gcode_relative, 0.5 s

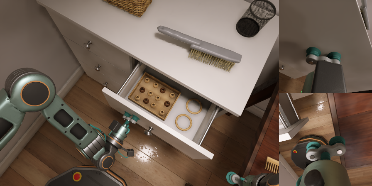R 530 -349 806, 0 0 -100, 0 -100 0, 40. L 557 26 681, 100 -2 -2, 0 -76 65, 40. Camera 436 -72 1381, 28 17 -95, 53 -84 1

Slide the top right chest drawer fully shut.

T2 G91 G1 X12.6 Y0.7 Z0.1 A0.3 B-1.0 C0.9 S40.0
